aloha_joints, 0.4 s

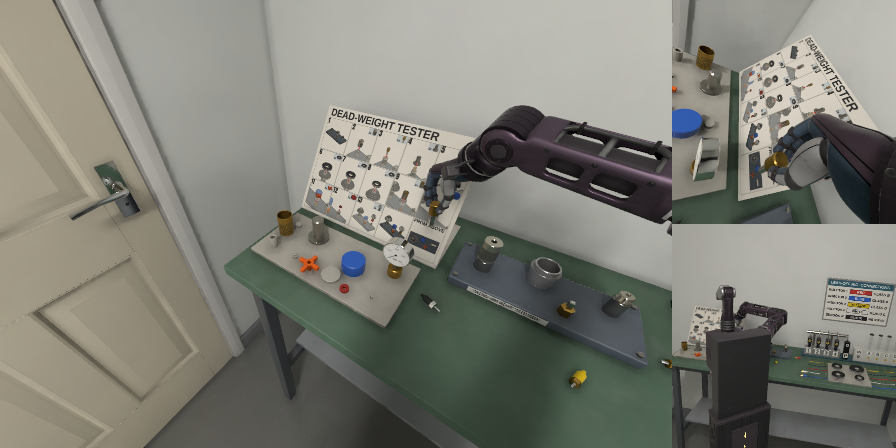R joints 113 60 -107 96 83 -59 31, 563 -268 180, 0 0 -100, 99 14 0, 15, tips 13 25 104, 20 52 106, 5 52 104, -8 36 47, -19 35 43. Torso joints 654. Base. Head -7 40. Camera 136 -14 506, 76 -9 -64, -12 -99 0
[1.965, 1.051, -1.867, 1.678, 1.450, -1.028, 0.547, 0.18, 0.013, 0.025, 0.104, 0.020, 0.052, 0.106, 0.005, 0.052, 0.104, -0.008, 0.036, 0.047, -0.019, 0.035, 0.043, 0.654, 0.000, 0.000, 0.000, -0.125, 0.690]

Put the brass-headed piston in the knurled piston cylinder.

[2.016, 1.253, -1.902, 1.628, 1.510, -1.041, 0.326, 0.00, 0.015, 0.039, 0.100, 0.019, 0.043, 0.103, 0.005, 0.047, 0.103, -0.008, 0.035, 0.047, -0.018, 0.035, 0.043, 0.655, 0.000, 0.000, 0.000, -0.125, 0.690]
